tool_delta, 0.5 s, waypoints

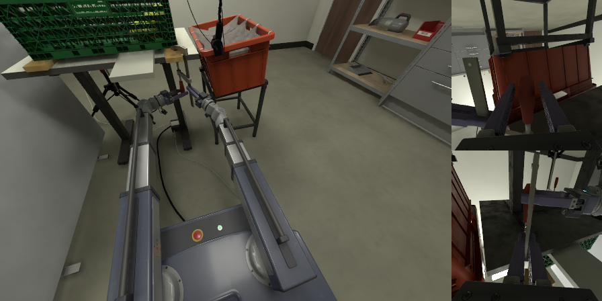R -197 403 794, -68 -23 70, -72 0 -70, 6. L -253 458 861, 74 0 67, -67 0 74, 43. Camera 978, 0 76 65, 100 0 0

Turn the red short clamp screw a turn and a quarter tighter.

R500500500500500500495 L499498500533499500471
